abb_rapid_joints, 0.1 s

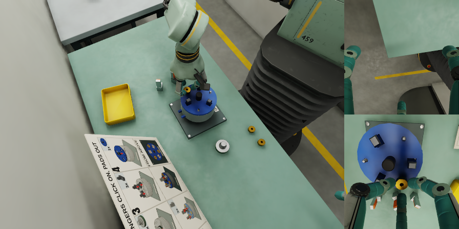R joints 117 46 -111 110 -104 100 -103, 457 -235 139, 0 0 -100, 67 -74 0, 25, tips 0 -20 146, 18 11 146, -17 10 147. L joints 121 50 -105 95 -111 120 -86, 486 304 218, 0 0 -100, 0 -100 0, 142, tips 0 82 147, 71 -41 147, -71 -41 147. Torso joints 280. Base. Camera 731 3 689, -28 -34 -90, -68 73 -6
T_ROB_R: MoveAbsJ [117.2,46.1,-110.5,110.4,-104.0,100.4,-103.4], vmax, fine, tool0;
T_ROB_R: g_MoveTo 24.6;
T_ROB_R: Set_thumb [0.0,-20.2,146.5];
T_ROB_R: Set_index [17.5,10.5,146.2];
T_ROB_R: Set_middle [-17.5,10.3,146.5];
T_ROB_L: MoveAbsJ [120.8,49.6,-104.8,95.4,-110.6,120.0,-86.3], vmax, fine, tool0;
T_ROB_L: g_MoveTo 142.1;
T_ROB_L: Set_thumb [0.0,82.0,146.6];
T_ROB_L: Set_index [71.1,-41.0,146.5];
T_ROB_L: Set_middle [-71.1,-41.0,146.5];
Set_torso [279.9];
Set_base [0.0,0.0,0.0];

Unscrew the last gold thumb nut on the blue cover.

T_ROB_R: MoveAbsJ [115.2,46.4,-107.6,110.2,-106.0,102.9,-67.0], vmax, fine, tool0;
T_ROB_R: g_MoveTo 24.7;
T_ROB_R: Set_thumb [0.0,-20.1,146.5];
T_ROB_R: Set_index [17.3,10.2,146.4];
T_ROB_R: Set_middle [-17.2,10.2,146.0];
Set_base [0.1,0.1,0.0];
